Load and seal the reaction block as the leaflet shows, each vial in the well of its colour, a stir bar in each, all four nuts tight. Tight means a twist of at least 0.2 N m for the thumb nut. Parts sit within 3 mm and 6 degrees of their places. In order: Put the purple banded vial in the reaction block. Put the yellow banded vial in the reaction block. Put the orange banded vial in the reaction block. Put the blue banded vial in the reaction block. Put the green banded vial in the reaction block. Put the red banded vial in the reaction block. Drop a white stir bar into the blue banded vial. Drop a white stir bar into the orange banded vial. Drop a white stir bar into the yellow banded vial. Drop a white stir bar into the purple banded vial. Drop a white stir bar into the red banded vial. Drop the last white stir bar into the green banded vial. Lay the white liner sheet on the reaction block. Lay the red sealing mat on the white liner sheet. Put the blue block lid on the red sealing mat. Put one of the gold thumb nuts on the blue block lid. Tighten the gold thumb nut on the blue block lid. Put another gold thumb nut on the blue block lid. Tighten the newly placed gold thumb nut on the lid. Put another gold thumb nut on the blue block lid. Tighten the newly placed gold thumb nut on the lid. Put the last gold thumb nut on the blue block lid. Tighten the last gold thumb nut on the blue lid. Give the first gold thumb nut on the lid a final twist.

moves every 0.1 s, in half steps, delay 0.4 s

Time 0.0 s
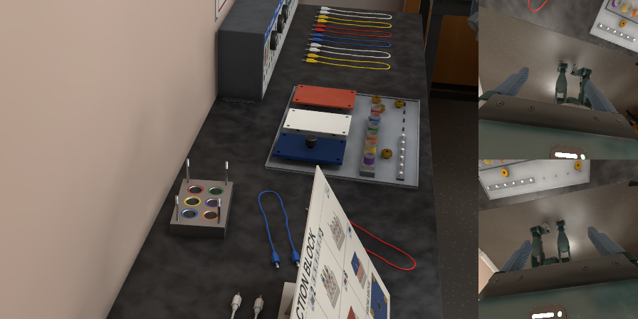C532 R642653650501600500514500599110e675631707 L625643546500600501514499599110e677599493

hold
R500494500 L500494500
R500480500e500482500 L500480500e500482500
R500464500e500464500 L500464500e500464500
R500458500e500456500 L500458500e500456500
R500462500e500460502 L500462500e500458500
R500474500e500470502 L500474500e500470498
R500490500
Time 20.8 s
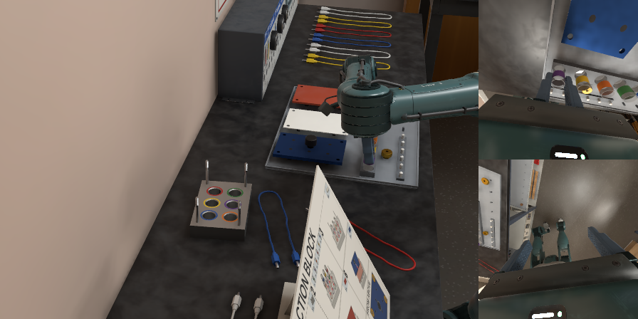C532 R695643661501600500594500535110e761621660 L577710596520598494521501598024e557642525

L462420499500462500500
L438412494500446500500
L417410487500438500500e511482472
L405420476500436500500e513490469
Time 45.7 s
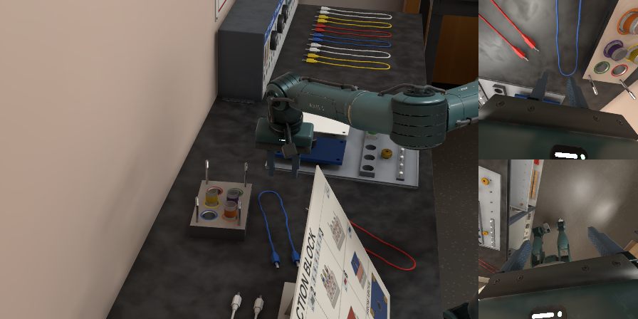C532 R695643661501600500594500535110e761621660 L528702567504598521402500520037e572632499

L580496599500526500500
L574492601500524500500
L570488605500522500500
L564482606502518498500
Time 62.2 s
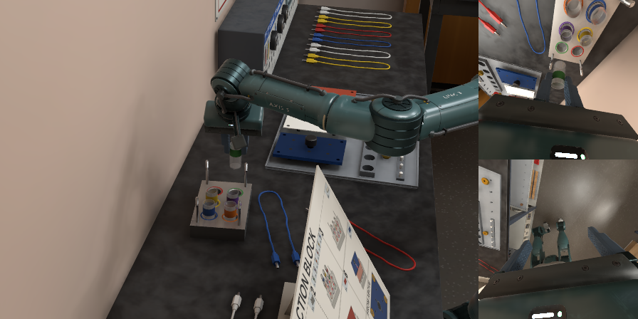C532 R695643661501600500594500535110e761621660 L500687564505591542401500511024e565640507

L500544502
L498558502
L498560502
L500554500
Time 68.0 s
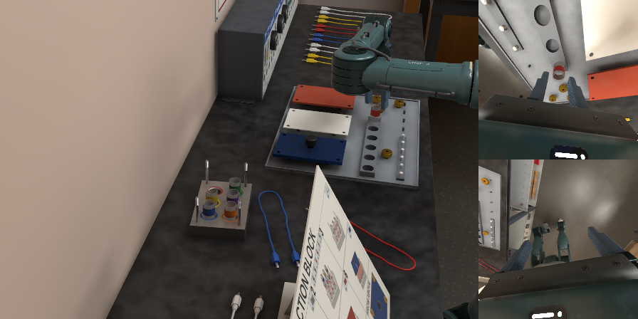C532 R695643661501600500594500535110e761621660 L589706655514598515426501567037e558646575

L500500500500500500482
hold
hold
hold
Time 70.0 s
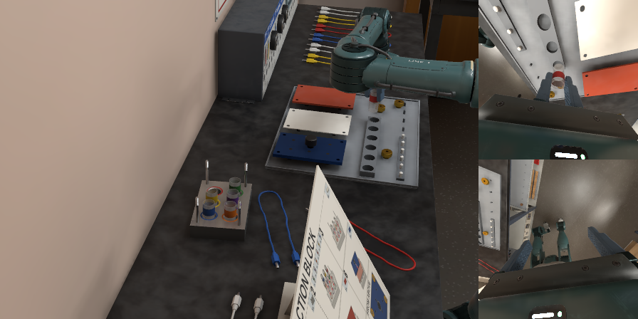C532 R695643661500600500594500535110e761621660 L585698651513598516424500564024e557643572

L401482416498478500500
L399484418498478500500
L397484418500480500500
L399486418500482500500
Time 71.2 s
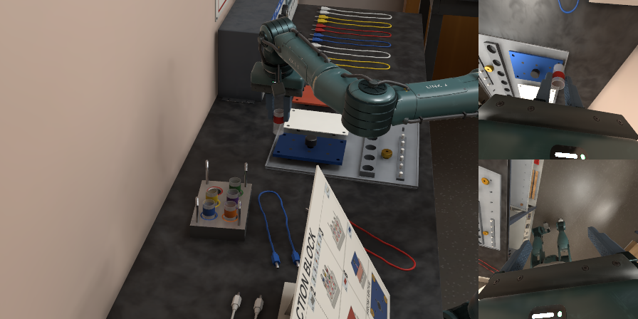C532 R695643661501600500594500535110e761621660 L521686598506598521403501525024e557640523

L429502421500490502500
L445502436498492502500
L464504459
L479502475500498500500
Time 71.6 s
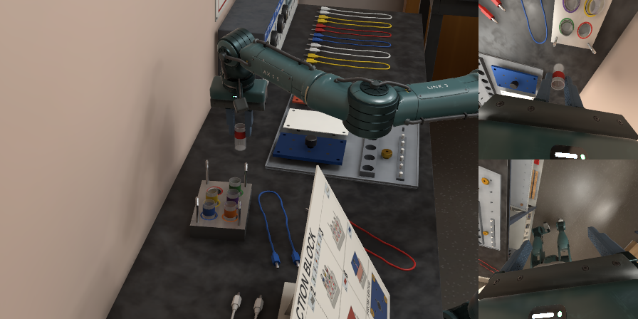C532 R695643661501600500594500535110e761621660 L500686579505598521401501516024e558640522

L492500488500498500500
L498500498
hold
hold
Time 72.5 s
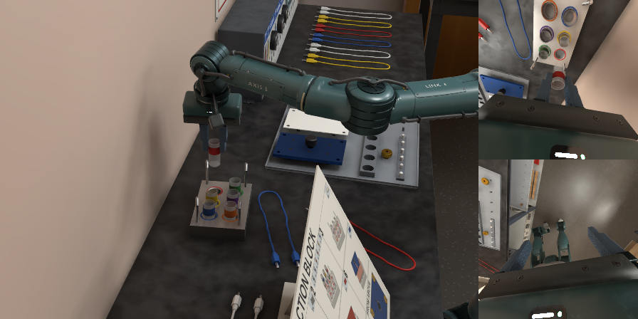C532 R695643661501600500594500535110e761621660 L489687566503598522401501510024e557640525

L500558496
L500552498
L500544500
L500540500
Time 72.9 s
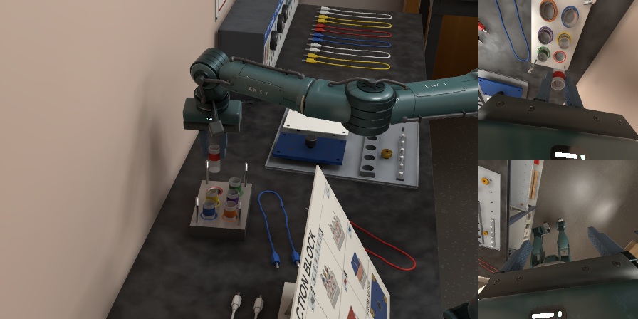C532 R695643661501600500594500535110e761621660 L489692566503598521401501510024e557641525

L500532500
L500524500
L500514500
hold
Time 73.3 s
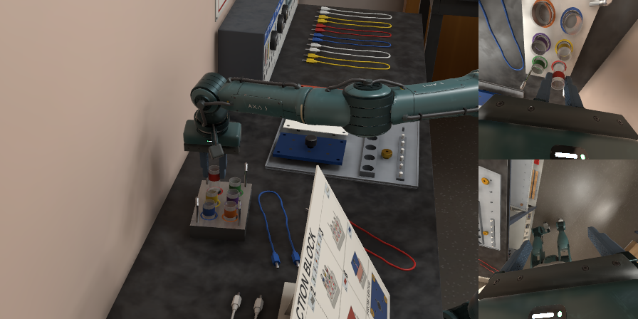C532 R695643661501600500594500535110e761621660 L489703565503598522401501510024e557642525

hold
hold
L500498500500500500514
L500498500500500500510
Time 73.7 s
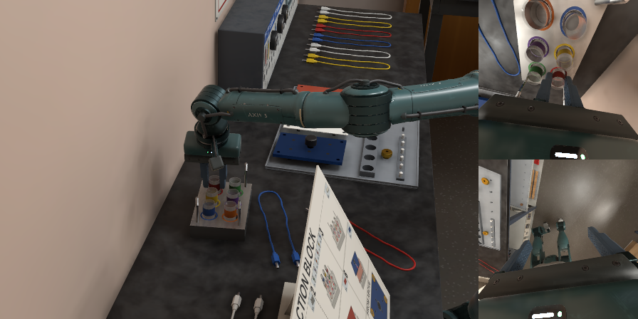C532 R695643661501600500594500535110e761621660 L489709565503598522401501510024e557642526

L500500500
hold
hold
hold
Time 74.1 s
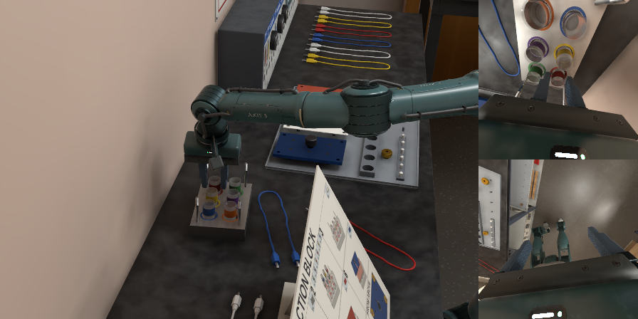C532 R695643661501600500594500535110e761621660 L489709565503598522401501510034e557642526

L500488500
L500476500
L500462500
L502452502
L508446504
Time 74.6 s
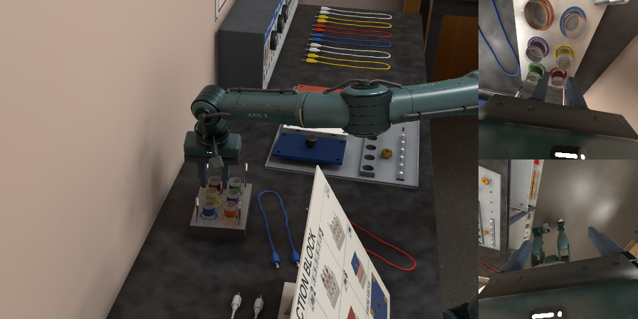C532 R695643661501600500594500535110e761621660 L489709565503598522401501510034e557642526

L520446505500502500482
L553454514502506500500
L589466525506512500500
L615482530510522498500e537492423
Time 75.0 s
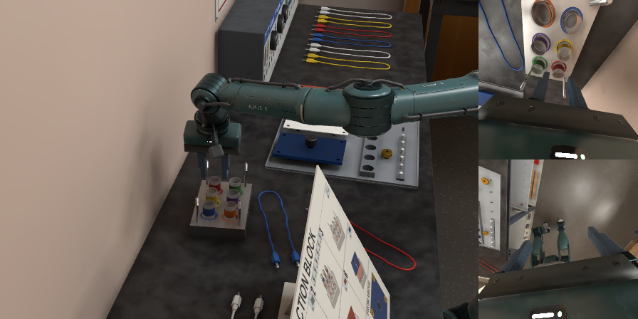C532 R695643661501600500594500535110e761621660 L489701566503598522401501510034e557641524

L629494533514530495500
L633508531516538493500
L635520527518544491500
L637530527522550487500e529506463
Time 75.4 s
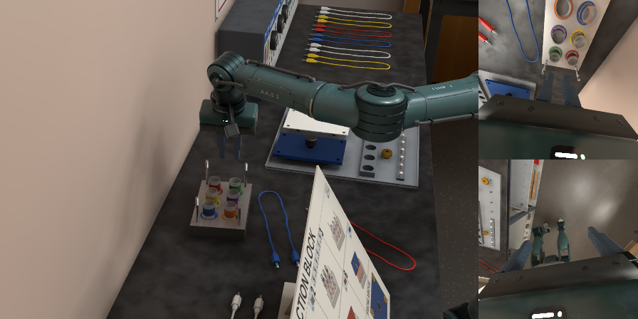C532 R695643661501600500594500535110e761621660 L500691568503597523401500515016e561638514

L635536527521554485500e521512473
L631540529521558481500e508512490
L629538531521560479500e494508506
L629536533519560477500e483510519
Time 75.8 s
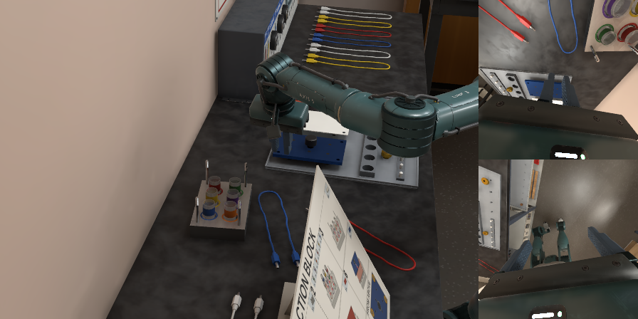C532 R695643661501600500594500535110e761621660 L528692575513594531409500540016e570637500

L619530531515556477500e473508533
L603526526511548480500e470506539
L583522521507538484500e471504537
L557514514506526488500e479504531
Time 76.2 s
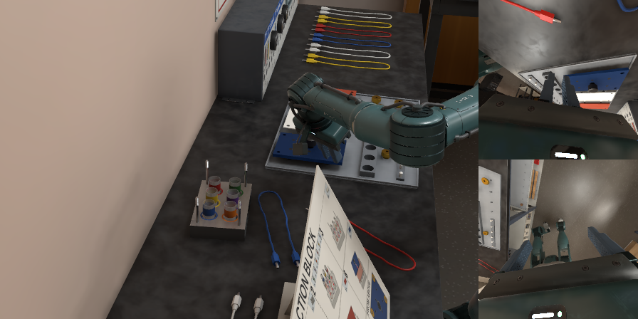C532 R695643661501600500594500535110e761621660 L557700581538586534433500574016e572639497

L534508509504516492500e487502519
L516504503e492500508
Le498500502
hold
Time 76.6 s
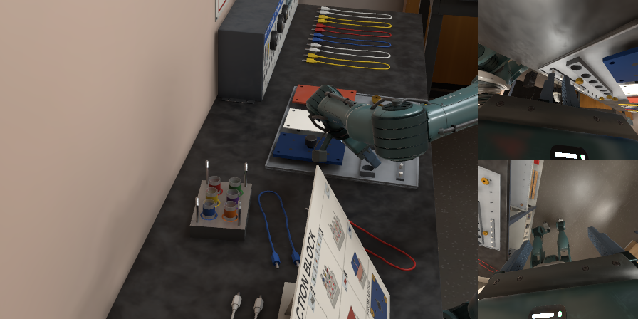C532 R695643661501600500594500535110e761621660 L579706587560576523464500593016e566641505

hold
hold
hold
L508504504
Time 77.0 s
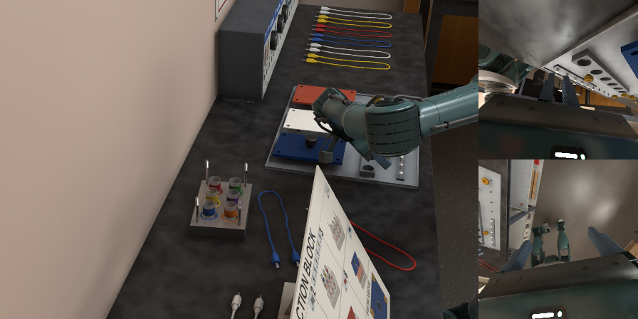C532 R695643661501600500594500535110e761621660 L584707588564574520470500596016e565641507

L518508505
L532516509
L543522512
L541526512
L532526511
L522522507
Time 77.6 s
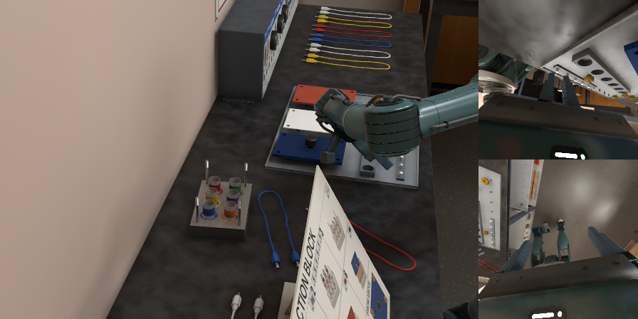C532 R695643661501600500594500535110e761621660 L585708588564574520470500595016e565641508

L516516503
L508508502
hold
hold
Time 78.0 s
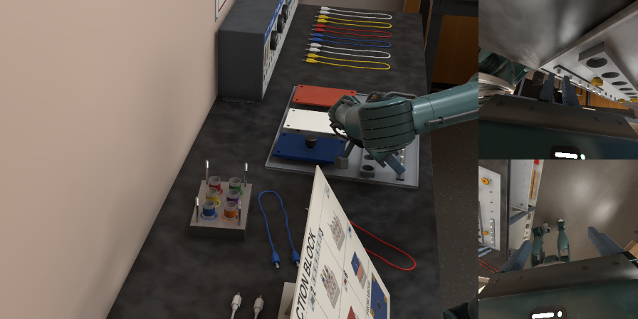C532 R695643661501600500594500535110e761621660 L593713591564574520470500595016e563641511

L500500500500500500490
hold
hold
hold
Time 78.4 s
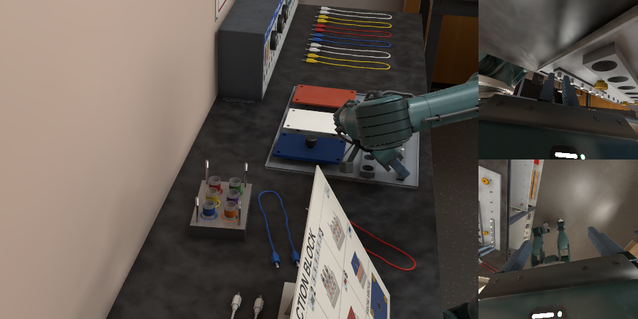C532 R695643661501600500594500535110e761621660 L596716591564574520470500595016e562641513

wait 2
L500488500
L498476500
L486466495498504506500
L471462487496506510500
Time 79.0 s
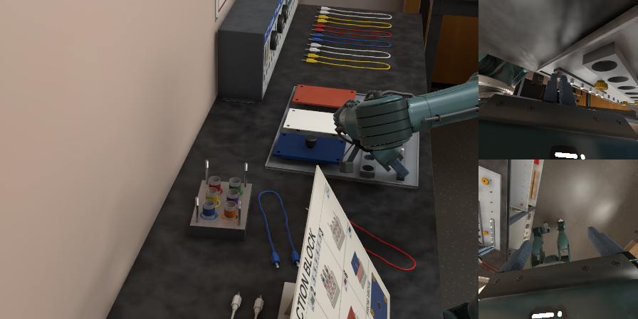C532 R695643661501600500594500535110e761621660 L596716591564574520470500595007e562641513

L441464476495510516500
L413466463495512522500e513502475
L390468454495514524500e513504477
L378472449493514526500e509502486
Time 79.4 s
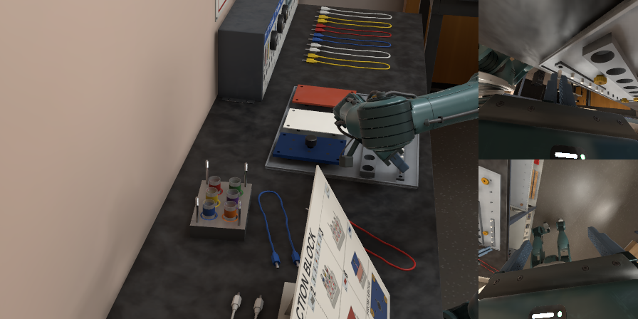C532 R695643661501600500594500535110e761621660 L594711591563575519471500596007e563641511

L370476447495514526500e506500492
L370478447495514524500e502500498
L370480447495514522500e496500504
L370482447497514522500e494500510
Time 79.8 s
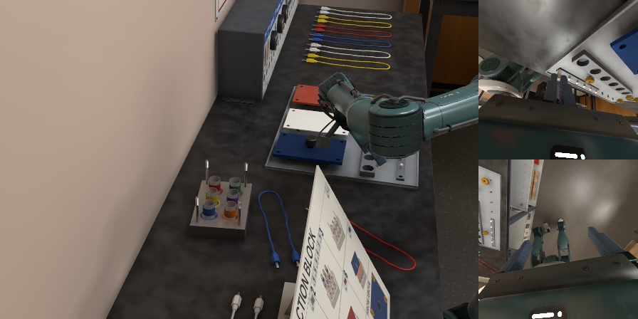C532 R695643661501600500594500535110e761621660 L577703584553584512479499598007e566641506

L372486449499512522500e490500512
L370488447499512522500
L370490447499512524500
L368492443499514524500
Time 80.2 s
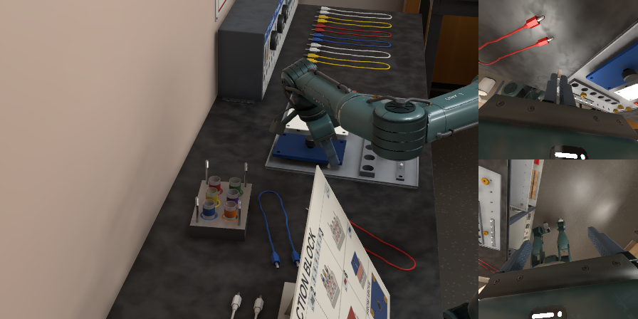C532 R695643661501600500594500535110e761621660 L549698572538593505489500599007e567641505

L374492441499514524500
L382492439499512524500
L400492444499510522500
L418492455499510518500
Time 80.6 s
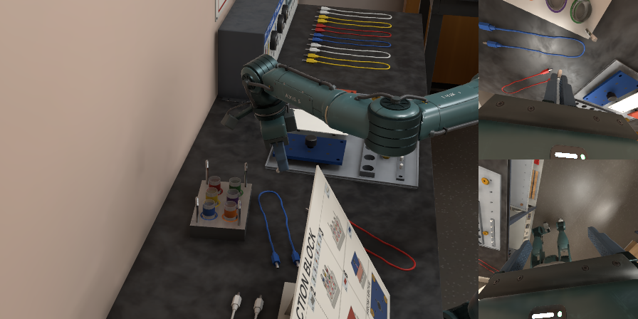C532 R695643661501600500594500535110e761621660 L522695561523597502498498600007e564640508

L443492470501508514500
L465496481
L484498491498502506500
L494500498
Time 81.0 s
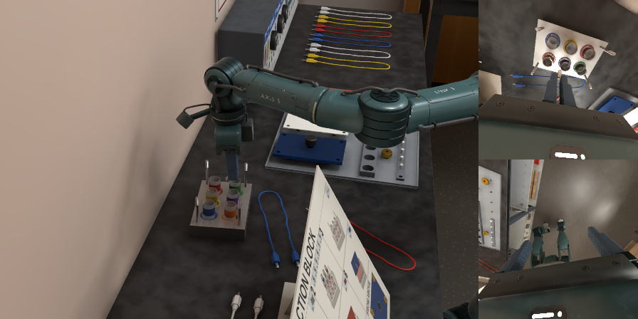C532 R695643661501600500594500535110e761621660 L497693548507600501506498600007e561640515

hold
hold
hold
L500508500
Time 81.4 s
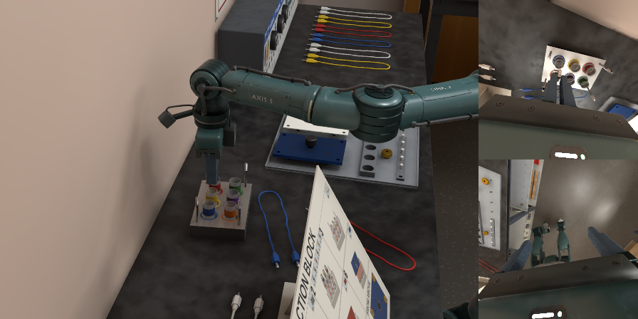C532 R695643661501600500594500535110e761621660 L489692543501600501510499600007e559640518

L500516500
L500530500
L502540500
L502542500
L502536500
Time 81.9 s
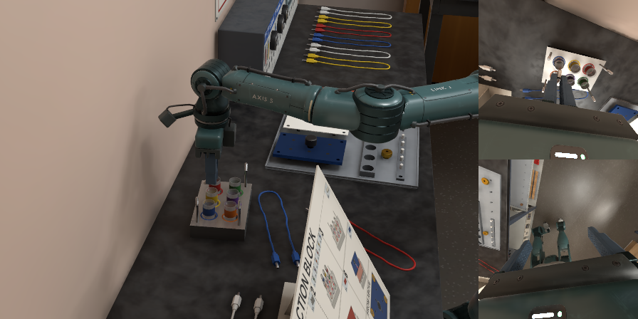C532 R695643661501600500594500535110e761621660 L489692544500600501510499600007e559640518

L500528500
L500518502
L500510500
hold
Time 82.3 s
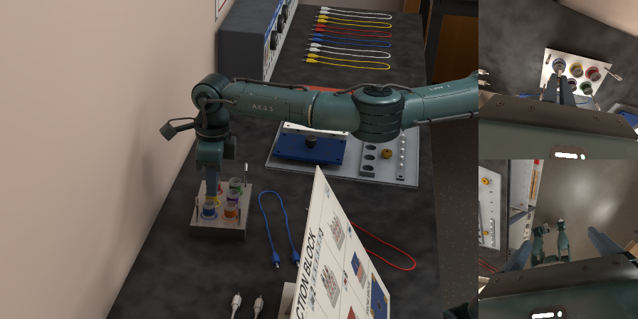C532 R695643661501600500594500535110e761621660 L489700544500600500510500600007e559640518

L500500500
hold
L500500500500500500508
L500500500
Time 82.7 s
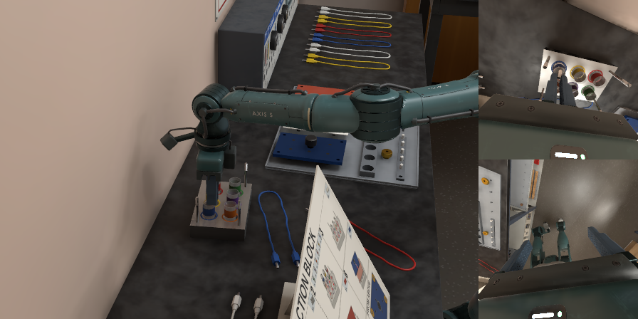C532 R695643661501600500594500535110e761621660 L489705544500600501510499600007e559641518

hold
hold
hold
hold
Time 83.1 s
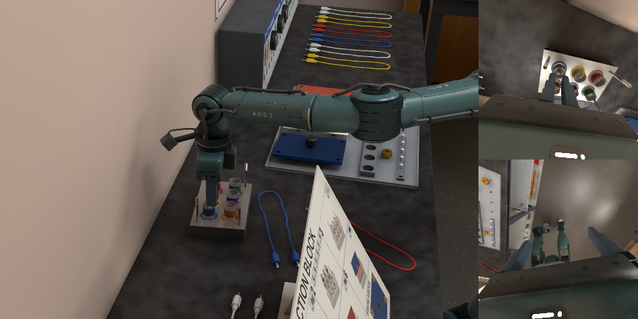C532 R695643661501600500594500535110e761621660 L489705544500600501510499600015e559641518

hold
hold
L500488500
L502476502
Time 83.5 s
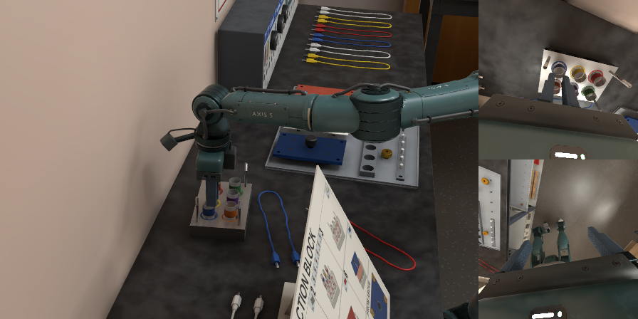C532 R695643661501600500594500535110e761621660 L489705544500600501510499600015e559641518

L508468506
L523466513
L551478528500500498500e517502461
L578496545500500496500e522506453
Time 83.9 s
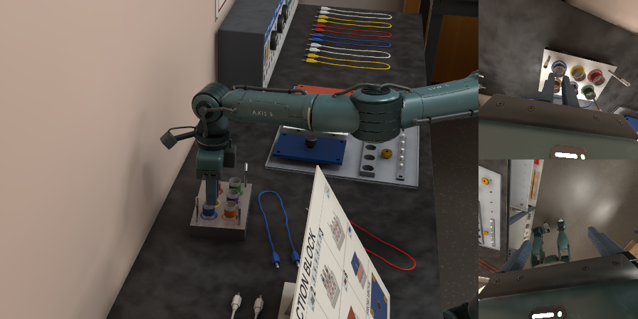C532 R695643661501600500594500535110e761621660 L489703544500600501510499600015e559641518

L600508556500498492500
L615512564500496488500
L621514563499496484500
L623514565499496482500
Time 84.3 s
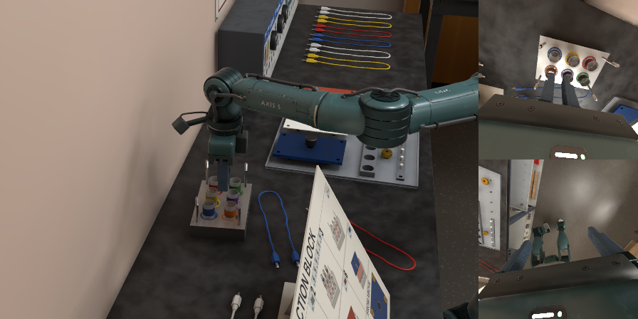C532 R695643661501600500594500535110e761621660 L497698548501600500510500600015e562640513

L623516563499496478500
L625516565501494476500e494506506
L627516565501494474500e490508512
L625514563499494474500e487504521
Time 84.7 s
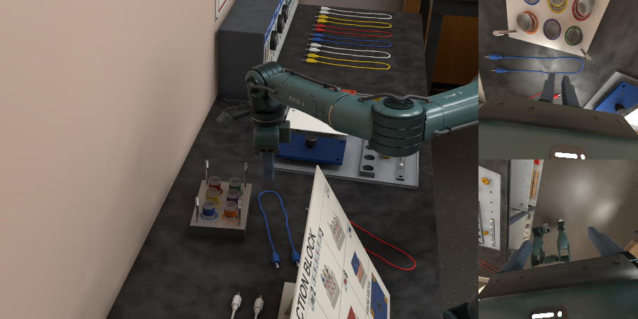C532 R695643661501600500594500535110e761621660 L521700561509600499508500600015e566640506

L625512563499494472500e483502529
L625510565501494472500e481504535
L619510569501492472500
L611512570501492474500
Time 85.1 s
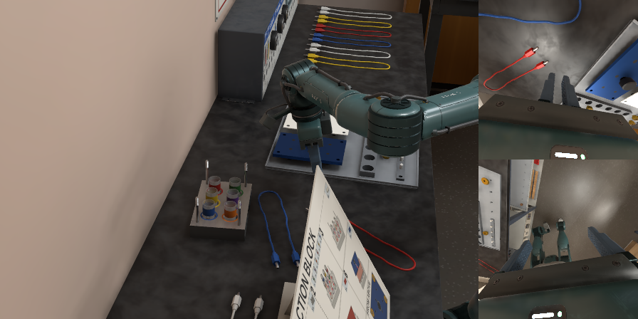C532 R695643661501600500594500535110e761621660 L548703575525597499504500600015e565640507

L595512564501494478500
L572510553501496482500
L549508536502498488500
L529506523500498492500
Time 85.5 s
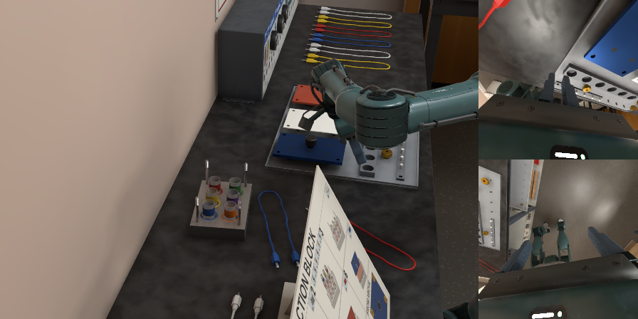C532 R695643661501600500594500535110e761621660 L573705589543590501499500600015e561641514

L514502509
hold
hold
hold
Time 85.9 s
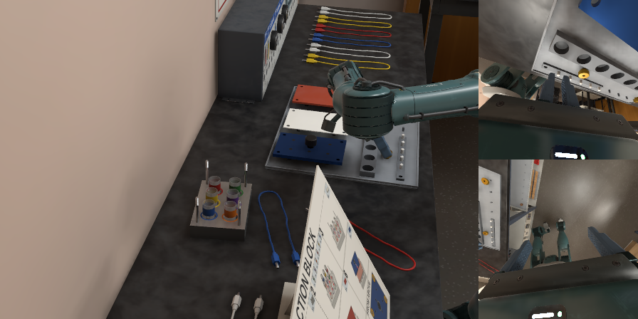C532 R695643661501600500594500535110e761621660 L587707599552585502497500600015e557642524

hold
L506504502
L514510501
L526516499
L534520499
L534526501502500500500
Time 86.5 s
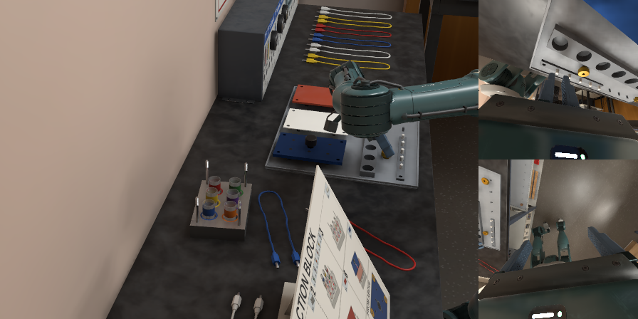C532 R695643661501600500594500535110e761621660 L588707600553585502496500600015e557642525

L526528501
L518522499
L512516500
L506508500
